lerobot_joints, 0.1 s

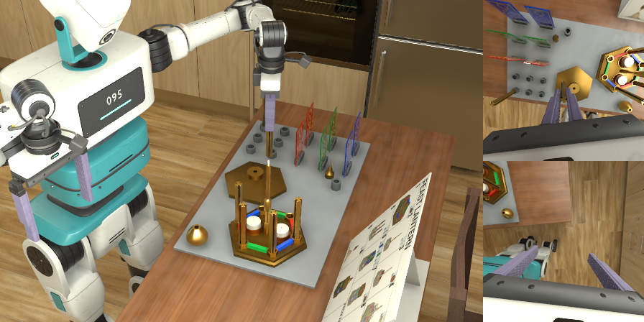R joints 118 71 -74 128 126 -116 67, 274 -291 1167, 0 0 -100, 0 -100 0, 128. L joints 100 74 -81 121 -78 104 80, 359 331 1064, 0 0 -100, 52 -85 0, 15. Torso joints 401. Base. Camera 1096 -835 1997, -46 65 -61, 82 57 -1
{"right_j1.pos": 117.5, "right_j2.pos": 70.9, "right_j3.pos": -74.1, "right_j4.pos": 127.8, "right_j5.pos": 125.6, "right_j6.pos": -115.6, "right_j7.pos": 66.6, "right_grip.pos": 100, "left_j1.pos": 99.5, "left_j2.pos": 74.0, "left_j3.pos": -81.2, "left_j4.pos": 120.6, "left_j5.pos": -78.2, "left_j6.pos": 104.3, "left_j7.pos": 79.6, "left_grip.pos": 12, "t1.pos": 401.4, "forward.pos": 0.0, "left.pos": 0.0, "turn_left.pos": 0.0}

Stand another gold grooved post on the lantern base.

{"right_j1.pos": 117.5, "right_j2.pos": 70.9, "right_j3.pos": -74.0, "right_j4.pos": 127.8, "right_j5.pos": 125.7, "right_j6.pos": -115.6, "right_j7.pos": 66.5, "right_grip.pos": 100, "left_j1.pos": 98.7, "left_j2.pos": 65.8, "left_j3.pos": -81.5, "left_j4.pos": 115.6, "left_j5.pos": -79.3, "left_j6.pos": 103.4, "left_j7.pos": 86.1, "left_grip.pos": 0, "t1.pos": 401.4, "forward.pos": 0.2, "left.pos": 0.0, "turn_left.pos": 0.0}
